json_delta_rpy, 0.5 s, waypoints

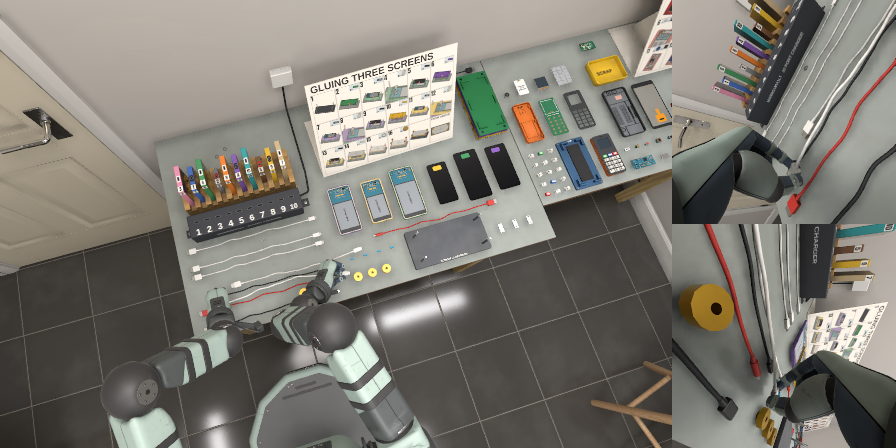R 491 -209 29, -12 -65 -75, 98 -18 0, 1, tips 12 30 104, 13 51 105, 6 37 55, -8 35 49. L 500 123 42, 0 20 -98, -100 0 0, 5, tips 12 -27 104, 13 -51 106, 6 -38 53, -8 -36 47. Base. Camera 320 -114 1253, 25 -9 -96, -28 -96 2

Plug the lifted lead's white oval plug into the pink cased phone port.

{"right": {"position": {"x": 8.8, "y": 20.5, "z": 22.6}, "rotation": {"roll": 12.0, "pitch": -1.7, "yaw": 2.4}, "grip": 0.01, "thumb": {"thumb_x": 0.0, "thumb_y": 4.8, "thumb_z": -2.0}, "index": {"index_x": 0.7, "index_y": -5.2, "index_z": -1.4}, "middle": {"middle_x": 0.0, "middle_y": 0.0, "middle_z": 0.2}, "ring": {"ring_x": 0.0, "ring_y": 0.0, "ring_z": -0.1}}, "left": {"position": {"x": 7.1, "y": 9.6, "z": 17.8}, "rotation": {"roll": -6.0, "pitch": 0.0, "yaw": 0.0}, "grip": 0.00, "thumb": {"thumb_x": 0.6, "thumb_y": -9.1, "thumb_z": -2.5}, "index": {"index_x": 1.1, "index_y": 9.9, "index_z": -2.9}, "middle": {"middle_x": 0.0, "middle_y": -0.1, "middle_z": 0.0}, "ring": {"ring_x": 0.0, "ring_y": 0.0, "ring_z": -0.1}}, "base": {"forward": 0.2, "left": -0.1, "turn_left": 0.0}}
